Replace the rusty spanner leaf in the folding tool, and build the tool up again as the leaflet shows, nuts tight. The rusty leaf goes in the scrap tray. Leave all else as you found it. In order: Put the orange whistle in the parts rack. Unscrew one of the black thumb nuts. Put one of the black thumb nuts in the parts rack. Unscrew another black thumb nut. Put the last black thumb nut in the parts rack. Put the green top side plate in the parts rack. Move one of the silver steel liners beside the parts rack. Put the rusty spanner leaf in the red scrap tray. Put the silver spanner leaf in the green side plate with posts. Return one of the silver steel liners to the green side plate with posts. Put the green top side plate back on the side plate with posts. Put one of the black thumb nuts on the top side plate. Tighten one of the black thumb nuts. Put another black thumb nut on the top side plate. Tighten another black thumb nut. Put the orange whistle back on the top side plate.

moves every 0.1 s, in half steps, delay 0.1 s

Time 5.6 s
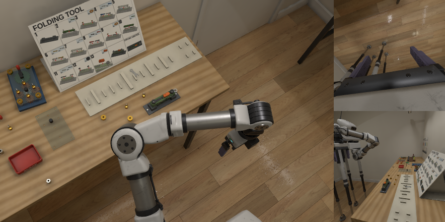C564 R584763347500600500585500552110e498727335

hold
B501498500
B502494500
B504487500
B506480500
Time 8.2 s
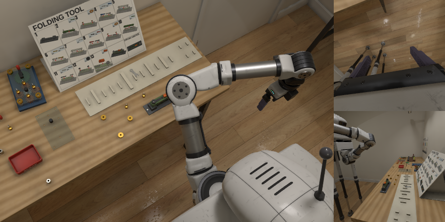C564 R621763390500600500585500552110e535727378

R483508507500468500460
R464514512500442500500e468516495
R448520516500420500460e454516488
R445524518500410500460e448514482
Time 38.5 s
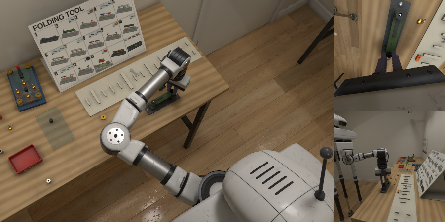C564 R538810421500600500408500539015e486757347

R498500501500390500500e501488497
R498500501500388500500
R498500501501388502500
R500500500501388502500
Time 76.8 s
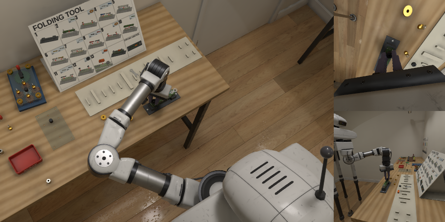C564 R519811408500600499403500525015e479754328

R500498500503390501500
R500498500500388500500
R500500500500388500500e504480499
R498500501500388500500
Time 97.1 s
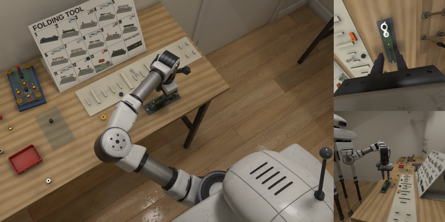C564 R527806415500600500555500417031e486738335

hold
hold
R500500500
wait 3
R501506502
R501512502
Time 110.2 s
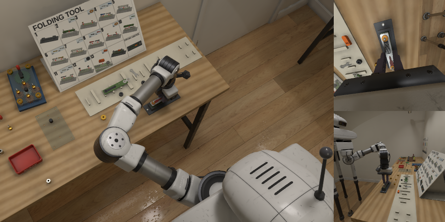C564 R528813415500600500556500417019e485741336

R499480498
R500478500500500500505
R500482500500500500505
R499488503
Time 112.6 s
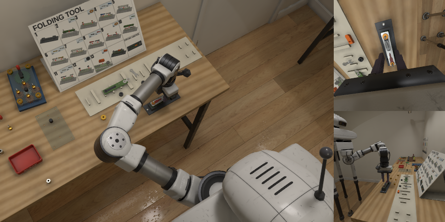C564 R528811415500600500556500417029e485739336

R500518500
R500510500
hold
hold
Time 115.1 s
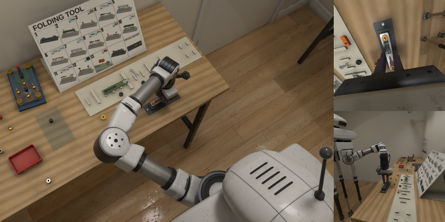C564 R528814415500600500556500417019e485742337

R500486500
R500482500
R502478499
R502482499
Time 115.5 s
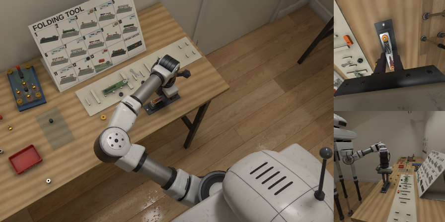C564 R528812415500600500556500417019e485741336

R502488499
hold
hold
hold
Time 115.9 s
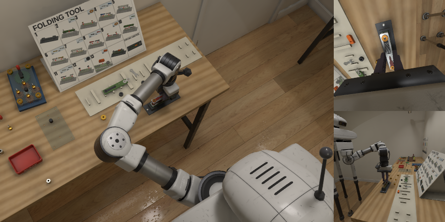C564 R528809415500600500556500417019e485739336

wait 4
R498498505
R498500512
R498502522
R498502533
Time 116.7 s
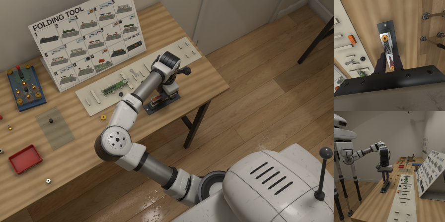C564 R528809417500600500556500417019e486740337

R498504544
R499504552
R498506561
R498506565
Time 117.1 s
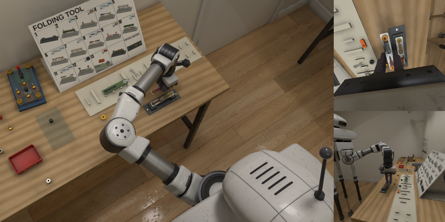C564 R528810429500600499556499417019e490742347

R496506566
R496506566
R497504568
R499502567
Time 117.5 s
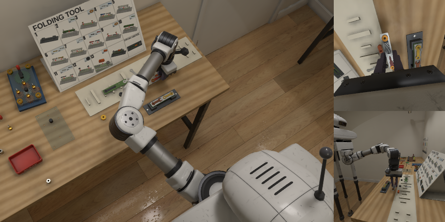C564 R527811442500600499556499417019e494745355

R497504563
R496506560
R496506551
R498510539
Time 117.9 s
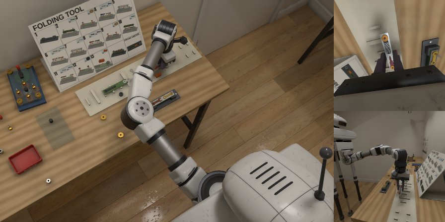C564 R526812455500600499556499417019e503749366

R500518526
R498526516
R499528509
R501526504
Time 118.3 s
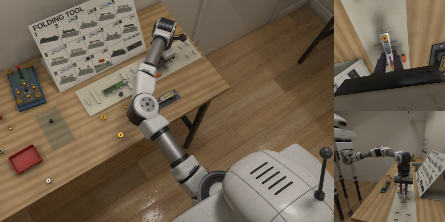C564 R526817460500600500556500417019e507752371

R500520500
R500512500
R498506501
hold
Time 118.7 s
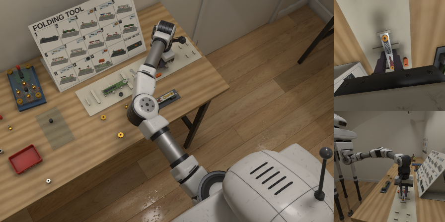C564 R526820461500600500556500417019e507754372

hold
R500504500500500500515
R500504500500500500510
hold
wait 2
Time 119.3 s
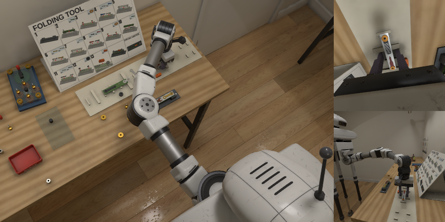C564 R526821461500600500556500417033e507755372

hold
hold
hold
R500490500
R499478498500500500490
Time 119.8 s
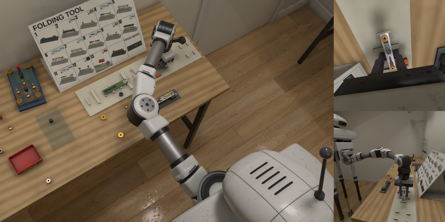C564 R526821461500600500556500417029e507755372

R499464492
R498458479
R495466455
R492480430
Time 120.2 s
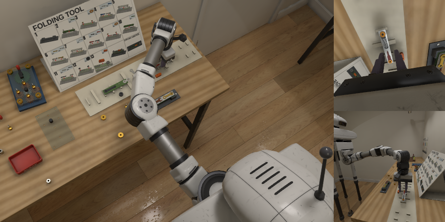C564 R526813457500600500556500417021e506751370

R486486411
R486486400e439478417
R488482393
R489482390
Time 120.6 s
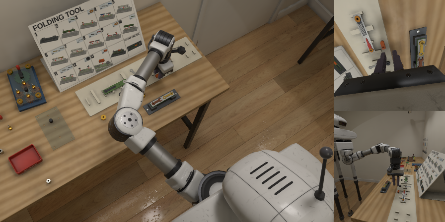C564 R523810438500600501556501417019e494745354

R490484394
R490488403
R491490422
R492494441
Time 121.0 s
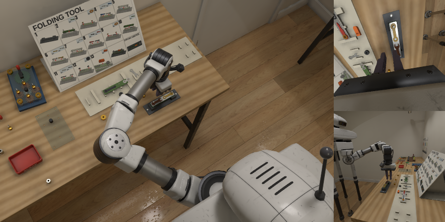C564 R521806416500600501556501417019e485739335

R495502465
R498510484
hold
hold
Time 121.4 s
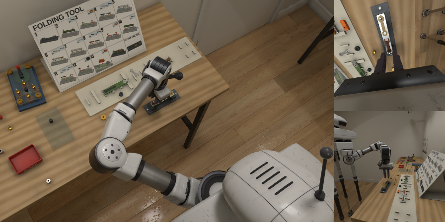C564 R520807410500600500556500417019e483738327

hold
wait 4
R497508499
R497518499
R498528501
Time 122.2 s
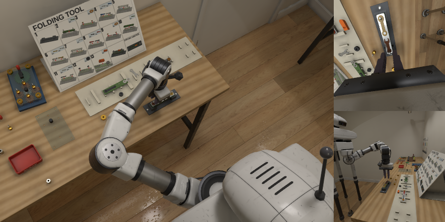C564 R520808409500600500556500417019e483738327

R498534501
R497530499
R498520501500502500500
R500510500
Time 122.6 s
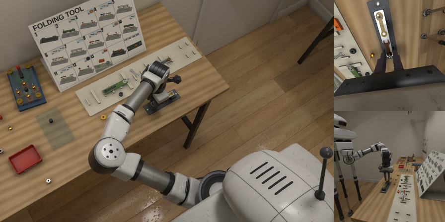C564 R519814409500600500556500417019e482741328

hold
hold
hold
hold
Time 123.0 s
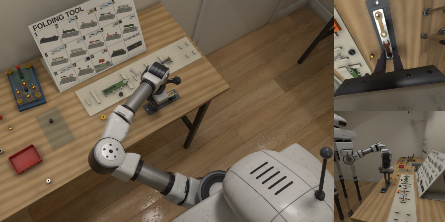C564 R519815410500600500555500416019e482742328

R500500500500500500495
hold
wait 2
R500500500500500500495
R500500500500500500495
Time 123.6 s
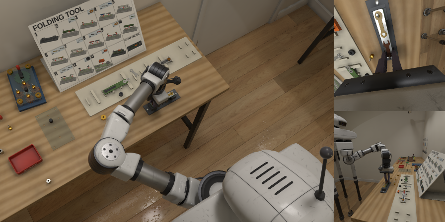C564 R519815409500600500555500416014e482742328

hold
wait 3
R500494500
R500484500
R500470500
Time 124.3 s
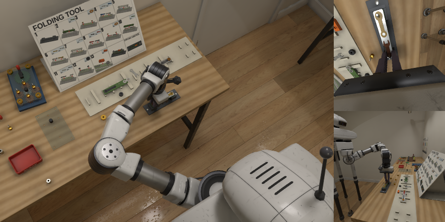C564 R519814409500600500555500416013e482741328

R500458500e504486494
R501450502e504486494
R499450503
R499458503
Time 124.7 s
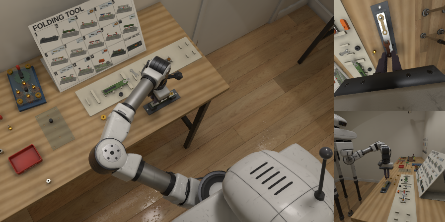C564 R519804410500600500555500416013e483737327

R503472501
R503486501
hold
hold
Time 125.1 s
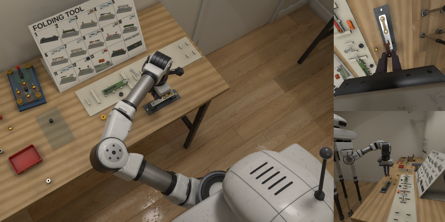C564 R520800410500600500555500416013e484736327

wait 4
R489500494
R476500488
R456498476
R437496467500498500500
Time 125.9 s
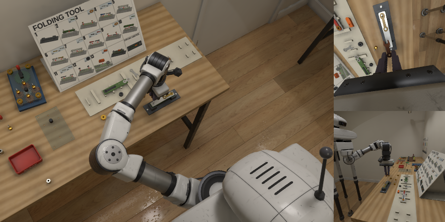C564 R517800409500600500555500416013e483736325

R415498454
R398502444
R388504441500498500500
R385502442e491520428
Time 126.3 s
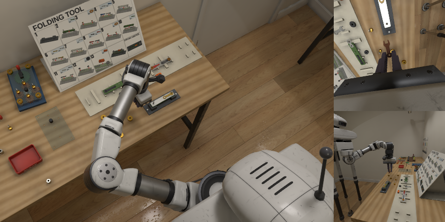C564 R497800398500600500556500417013e480738306

R386502440498498501500
R384502436
R384498436
R383496437
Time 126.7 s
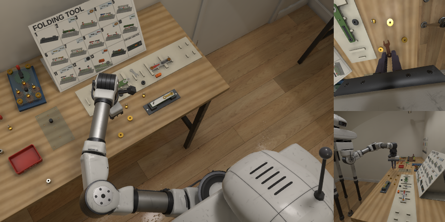C564 R475800386501600500557499418013e479741295

R381496439501498502500
R382498441
R382502441500498500500
R381504439498498501500
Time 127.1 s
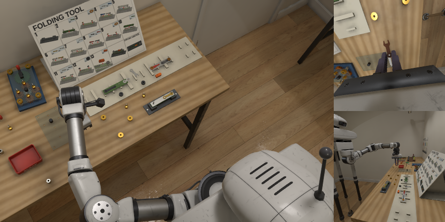C564 R446799371501600500557500418013e479744286

R381506439
R381506439501498502500
R385502442501498502500
R389500447
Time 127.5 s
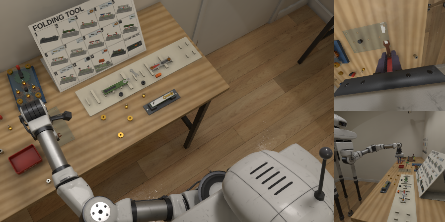C564 R423800359501600500558499419013e478747287

R405508451499498503500
R424520459
R448536471
R467548483
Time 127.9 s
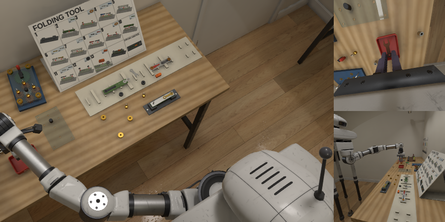C564 R403802348501600500559499420013e476751295

R485544495
R494530500
R499514503
hold
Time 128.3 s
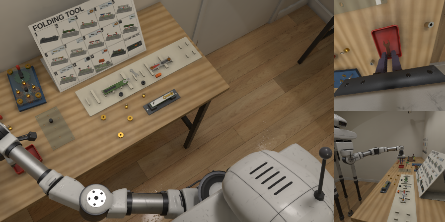C564 R398811346500600500559500420013e475756297

hold
R500500500
hold
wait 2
R501510502
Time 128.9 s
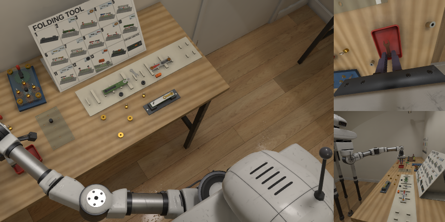C564 R398812346500600500559500420013e475757297

R499522503
R501538502
R501546502
R503536501
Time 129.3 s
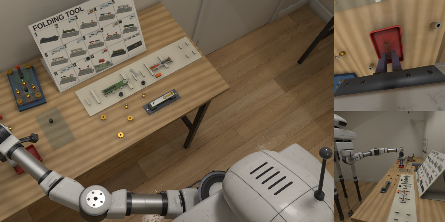C564 R399818346500600500559500420013e475759297

R502522499
R501510497
hold
hold
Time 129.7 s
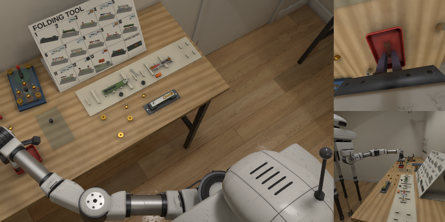C564 R399822346500600500559500420013e475761296

hold
R500500500500500500515
R500500500500500500511
hold
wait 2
